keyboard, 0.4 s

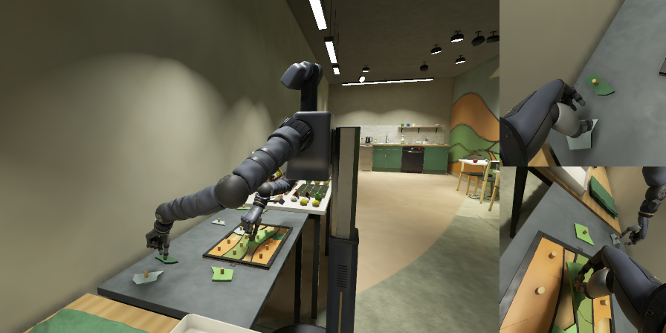R 11 476 1147, -7 100 2, -59 -3 -81, 2, tips 15 35 124, 16 59 126, 7 44 65, -10 42 57, -22 41 52. L -338 478 987, 0 100 1, 60 0 -80, 18, tips 15 -24 124, 15 -70 125, 6 -44 74, -10 -40 66, -21 -39 60. Base. Camera 1354, 0 14 99, 100 0 0

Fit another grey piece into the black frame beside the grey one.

R> a12 f25 s46 e7 j3 x2 thumb 1 0 0 L> a40 f14 s45 q11 x1
